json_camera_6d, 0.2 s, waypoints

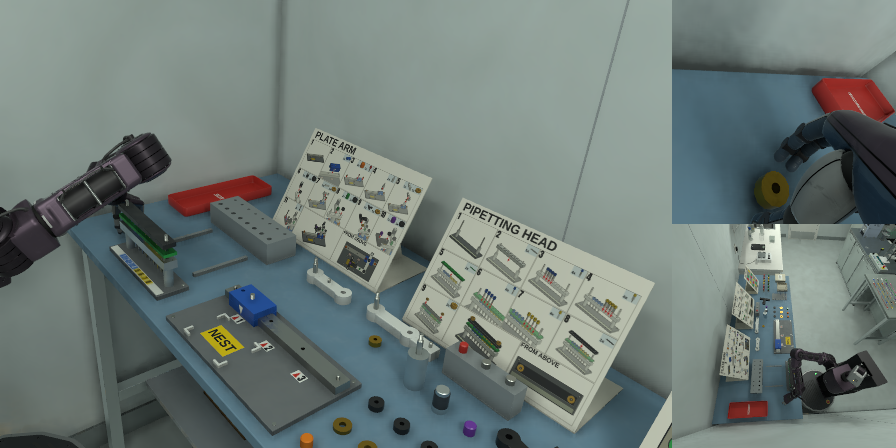R -556 3 1626, -7 89 46, 35 -41 84, 45, tips 12 10 105, 20 67 106, 5 68 106, -8 34 56, -18 32 50. Base. Camera 800, 7 -89 -45
{"arm": {"position": [-0.556, 0.003, 1.626], "rotation": [-0.936, -0.218, 0.277, 0.345, -0.409, 0.845], "gripper": 0.045, "thumb": [0.012, 0.010, 0.105], "index": [0.020, 0.067, 0.106], "middle": [0.005, 0.068, 0.106], "ring": [-0.008, 0.034, 0.056], "little": [-0.018, 0.032, 0.050]}, "base": [0.000, 0.000, 0.000]}

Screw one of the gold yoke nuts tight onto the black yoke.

{"arm": {"position": [-0.556, 0.008, 1.627], "rotation": [-0.936, -0.218, 0.277, 0.345, -0.410, 0.844], "gripper": 0.045, "thumb": [0.012, 0.010, 0.105], "index": [0.020, 0.068, 0.106], "middle": [0.005, 0.068, 0.106], "ring": [-0.008, 0.034, 0.056], "little": [-0.018, 0.032, 0.050]}, "base": [0.000, 0.000, 0.000]}
